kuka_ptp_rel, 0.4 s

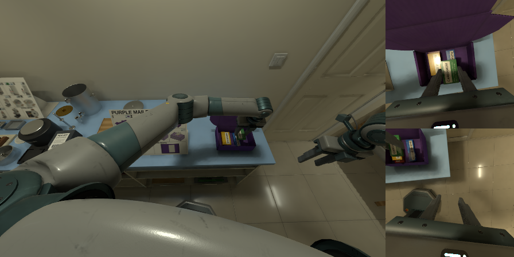R joints 49 79 -56 129 77 -87 48, 435 -432 238, 7 0 -100, -1 -100 0, 56. L joints 68 -10 -87 68 58 -88 89, 604 -180 127, 16 4 -99, 19 -98 -1, 48. Torso joints 871. Base. Head 12 54. Camera 127 10 766, 57 12 -81, 21 -98 0

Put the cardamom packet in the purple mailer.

L: PTP_REL {A1 -0.45, A2 -1.28, A3 -0.08, A4 -2.79, A5 -0.41, A6 0.75, A7 -0.96}
L: GRIP(35.2)
